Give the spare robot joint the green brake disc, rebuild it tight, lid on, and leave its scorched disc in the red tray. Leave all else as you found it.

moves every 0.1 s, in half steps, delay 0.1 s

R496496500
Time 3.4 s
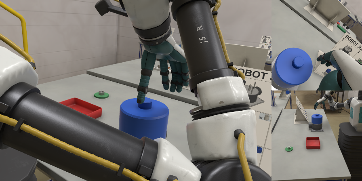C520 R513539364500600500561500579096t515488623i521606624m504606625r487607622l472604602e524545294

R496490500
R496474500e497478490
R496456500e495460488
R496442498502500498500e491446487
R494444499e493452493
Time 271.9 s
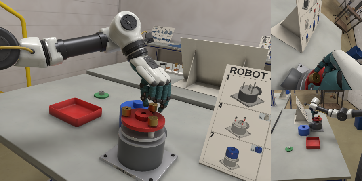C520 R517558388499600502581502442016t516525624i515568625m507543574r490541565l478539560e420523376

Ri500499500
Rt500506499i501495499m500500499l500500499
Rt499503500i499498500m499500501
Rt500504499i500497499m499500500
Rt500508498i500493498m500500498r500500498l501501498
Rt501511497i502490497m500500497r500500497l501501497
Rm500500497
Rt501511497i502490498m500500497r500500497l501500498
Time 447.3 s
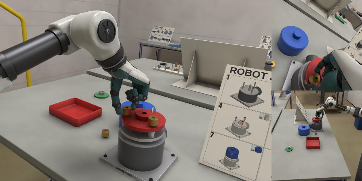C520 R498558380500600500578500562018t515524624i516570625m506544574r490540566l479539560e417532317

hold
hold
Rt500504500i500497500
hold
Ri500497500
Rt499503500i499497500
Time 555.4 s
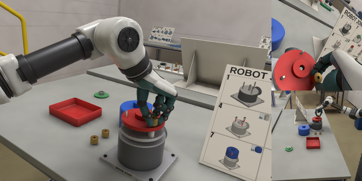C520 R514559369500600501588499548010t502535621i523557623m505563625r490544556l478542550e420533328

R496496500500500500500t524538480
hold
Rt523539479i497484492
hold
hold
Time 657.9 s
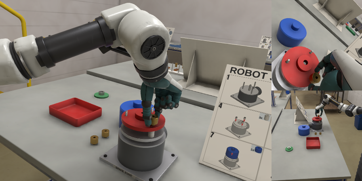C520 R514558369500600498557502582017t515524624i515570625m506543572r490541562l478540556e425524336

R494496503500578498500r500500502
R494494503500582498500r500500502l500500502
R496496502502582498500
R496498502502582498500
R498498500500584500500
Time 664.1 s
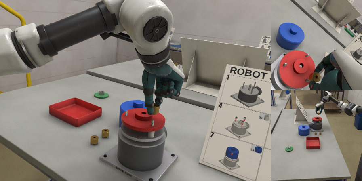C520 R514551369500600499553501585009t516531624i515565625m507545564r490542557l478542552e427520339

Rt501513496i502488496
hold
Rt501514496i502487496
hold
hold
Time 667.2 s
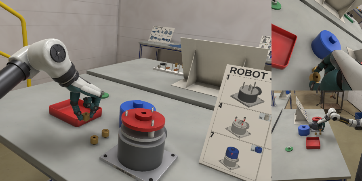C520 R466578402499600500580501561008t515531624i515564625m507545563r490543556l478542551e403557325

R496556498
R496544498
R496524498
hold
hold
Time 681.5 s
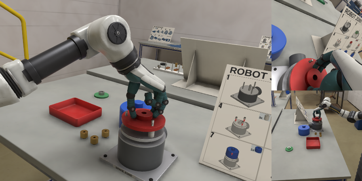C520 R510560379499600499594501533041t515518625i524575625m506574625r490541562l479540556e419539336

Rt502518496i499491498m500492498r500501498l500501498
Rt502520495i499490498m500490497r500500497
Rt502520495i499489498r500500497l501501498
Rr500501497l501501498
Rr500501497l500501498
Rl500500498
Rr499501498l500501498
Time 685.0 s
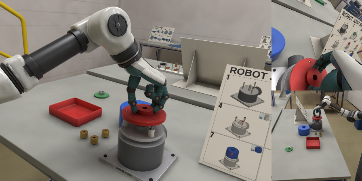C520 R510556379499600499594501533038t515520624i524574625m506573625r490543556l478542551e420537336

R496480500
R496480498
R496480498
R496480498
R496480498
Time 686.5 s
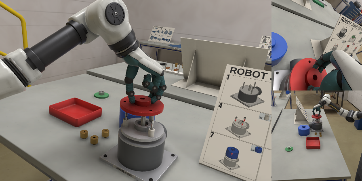C520 R507551383499600499594501533038t515520624i524574625m506573625r490543556l478542551e420537340

R467492554
R467490554
R467490554
R469494555
R472498557
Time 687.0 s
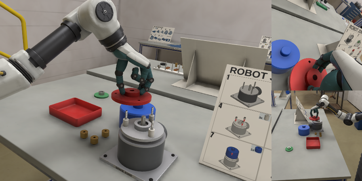C520 R500550397499600499594501533038t515520624i524574625m506573625r490543556l478542551e418541351

R474498557
R473500555
R475500555
R476504557
R476506559
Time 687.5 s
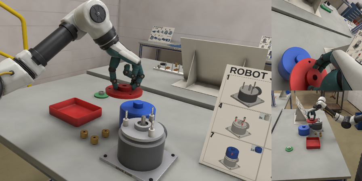C520 R494552411499600499594501533038t515520624i524574625m506573625r490543556l478542551e414544364

R478508561
R480508558t504529492m500486495
R482510558
R482510558
R484512558
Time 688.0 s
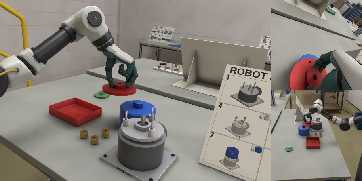C520 R490556426499600499594501533038t516520624i524574625m506573625r490543556l478542551e408544377

R486508558
R484508556
R482506556
R481508554t501529491
R483510554
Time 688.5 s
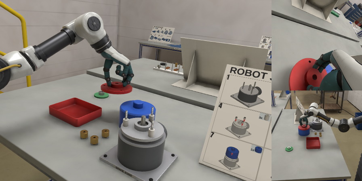C520 R487560441499600499594501533038t517521624i524574625m506573625r490543556l478542551e403542388

R485516550
R487520548
R486530542
R487536531
R486546524
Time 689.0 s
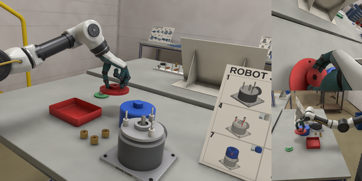C520 R484567453499600499594501533038t516521624i524574625m506573625r490543556l478542551e400538395

R488550515
R489554511
R491554507
R492550505
R496540502
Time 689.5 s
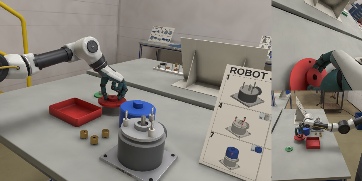C520 R482582456499600499594501533038t516521624i524574625m506573625r490543556l478542551e397540397

R498518502
hold
hold
hold
Rt501528492
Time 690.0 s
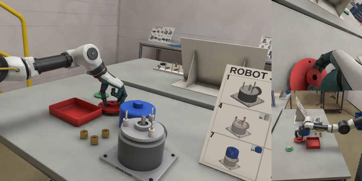C520 R482587457499600499594501533038t516521624i524574625m506573625r490543556l478542551e396540397

R496494498
R496496498
R496498496
R496498496
R496498496
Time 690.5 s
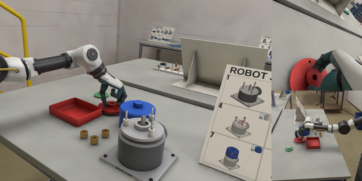C520 R482587457499600499594501533038t516521624i524574625m506573625r490543556l478542551e396541397

R498496496
R498498496
R498498496
R496498496
R496498498
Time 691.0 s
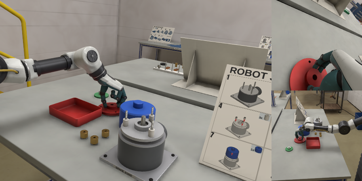C520 R482589456499600499594501533038t516521624i524574625m506573625r490543556l478542551e396541396

R496498498
R494500501
R496498500
R494500499
hold
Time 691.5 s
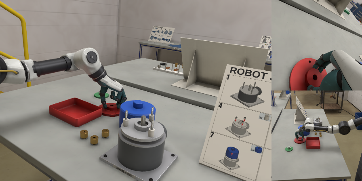C520 R482590456500600499594501533038t515521624i524574625m506573625r490543556l478542551e396541396

R496492498
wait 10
R496494500
hold
R496496500
hold
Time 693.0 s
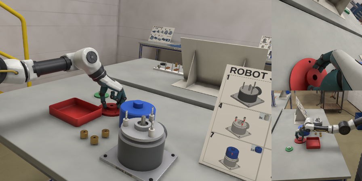C520 R482590456499600499594501533038t515521624i524574625m506573625r490543556l478542551e396542396

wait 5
R496498500t500515497i499493499m500493498
Rt501500500i500499500m500499500
Rt500498500i500502500m500502500
Rt500496500i500504500m500504500
R496498498t500490500i500510500m500510500r500499502l500499501
Ri500510500m500510500r500499504l501498505
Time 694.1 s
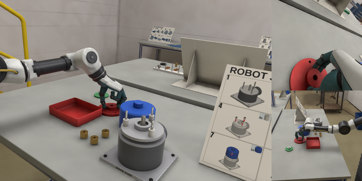C520 R482590456499600499594501533043t515518625i524576626m506576625r490543556l478542551e396541396

Rt500495500i500509500m500505500l500499503
Rm501500500r500499506l501498505
Rt500502500m500498500l500499504
Ri500498500r500499505
Ri500496500r500500502
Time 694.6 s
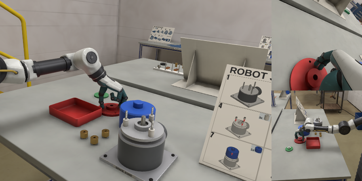C520 R482590456500600499594501533060t515510625i524587626m507583625r490541563l479539557e396541396

Ri500496500m500499500r500500502l500500501
hold
Rm500499500
hold
R496494498m500499500
R496484498
R496474498
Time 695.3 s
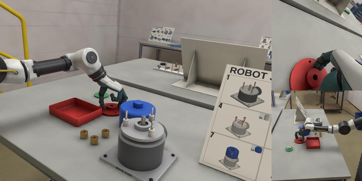C520 R481590456499600499594501533056t515511625i524583626m506582625r490541566l478539559e396542396

R498466496
R496468496m500501500
R496468498
R496470500
R498478498
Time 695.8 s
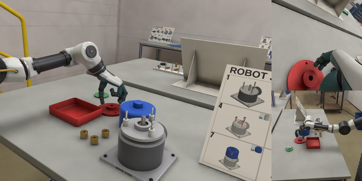C520 R481584456499600499594501533056t515511625i524583626m506582625r490541566l478539559e396542396

hold
R498494498
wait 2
Rt500499500i500501500m500499500
Rt500494501i498507501m499490497
Rt500486500i495515500m499470480
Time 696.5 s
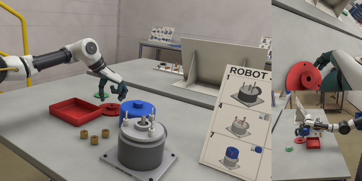C520 R481582456499600499594501533056t515511625i524583626m506582625r490541566l478539559e396541396

Rt500480499i493519499m499464461
Rt500482497i493515497m500474458
Rt500489498i496508498
Ri498503499m501499488
Rm501500494
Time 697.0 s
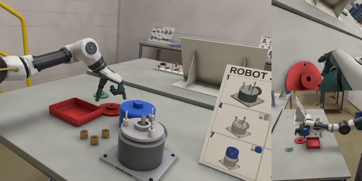C520 R481582456499600499594501533070t515489623i516605624m506544580r490541566l478539559e396541396

hold
R498486496t500512502i500489502
R499466490
R502444482t500514501i500487501
R503428474t500510500i500489500
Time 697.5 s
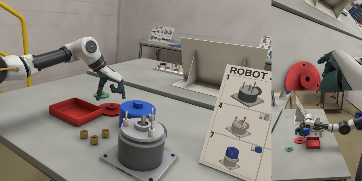C520 R481579455499600499594501533059t515496625i515596626m507544574r490541566l478539559e396541396

R505420469t500509500i500490500
R509418467t500511500i500489500
R518428460500504500500t500510500i500489500
R527446447500512500500t500509500i500489500
R531468434500520500500t500509500i500489500
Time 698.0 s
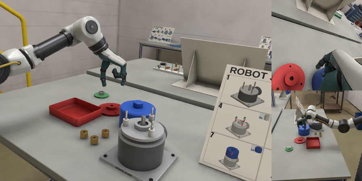C520 R484562447500600500595500532035t515512625i515580626m507544574r490541566l478539559e400539393

R533478428500522500500t500508500i500494500
R535484426500522500500t500501499
R535484426500520500500t501506498i501490498m500500499r500500499
R537482426500520500500t500504500i500498500m499500500r500499500
R539482426500520500500t501509499i501491498m500500499r500500499
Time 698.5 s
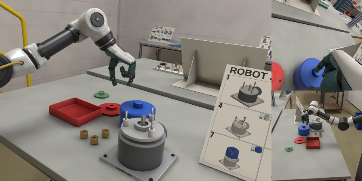C520 R493557430500600500599500515020t515521624i516569626m507544574r490541566l478539559e407539385

R541484425500522500500t500501501i499504501m500500501r500500501
R538488424500522500500i499503500
R538488422500522500500
R536488422500520500500
R536484424500520498500
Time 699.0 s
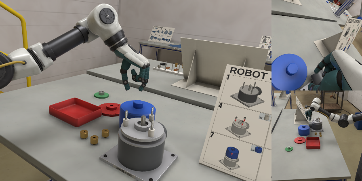C520 R504554411499600500600501497016t515525625i515568625m506544575r490540566l478539559e414536376

R534484424500520498500
R533490426500520500500
R531498426500518500500
R524516439500512500500
R514540462
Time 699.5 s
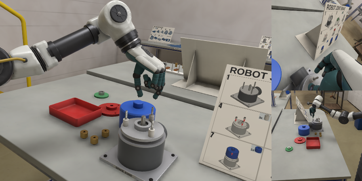C520 R514552393499600501598501480016t515525625i515568625m506544575r490540566l478539559e419532368

R505554485
R500548498
R496530502
R496512502
hold
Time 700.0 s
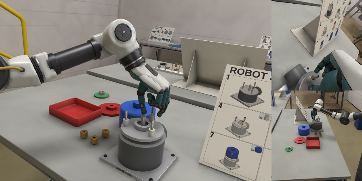C520 R516563388499600501598501478016t515525625i515568625m506544575r490540566l478539559e418535365

hold
hold
R496498498
R496500498
R496502498
R498502498
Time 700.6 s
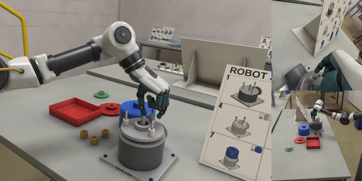C520 R516564388499600501598501478016t515525625i515568625m506544575r490540566l478539559e418536365

R498504500
R498504500
R498502500
R498498498
hold
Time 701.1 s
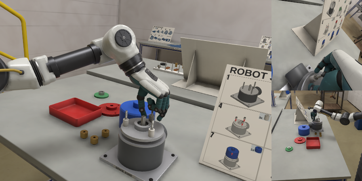C520 R517566388499600501598501478016t515525625i515568625m506544575r490540566l478539559e418536365

hold
hold
hold
R494494501
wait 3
Rt500506500i500496500
hold
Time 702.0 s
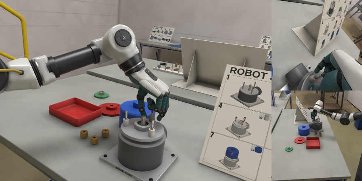C520 R516566388499600501598501478016t515525625i515568625m506544575r490540566l478539559e418536365

Rt500506500i500496500
Rt499505500i500496500
Ri500496500
Rt500501499i500498500
Rt501505498i501496499m500500499r500500499
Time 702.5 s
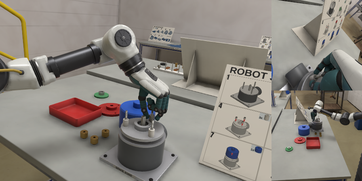C520 R516566388499600501598501478005t515533625i515562625m506544575r490540566l478539559e418536365

Rt501510497i501492497m500500497r500500497l501500498
Ri501492498
Rm500500497r500500497l501501497
Rm500500497r500500497
Rm500500497l500500498
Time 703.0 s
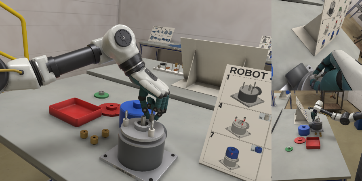C520 R516566388499600501598501478002t515535624i516560625m507544572r490540563l479540557e418536365

Rm500500497r500500497l500500498
hold
Rm500500497r500501497l500501498
hold
Rm500500497r500501497l500501498
hold
Rm500500497r500501498l500501498
hold
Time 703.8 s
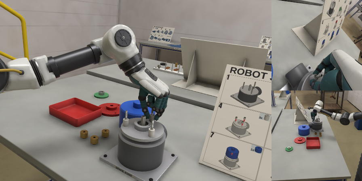C520 R516566388499600501598501478002t515535624i516560625m507544565r490541557l478541552e418536365

hold
R496492498
R496488498
R496486498
R496486498
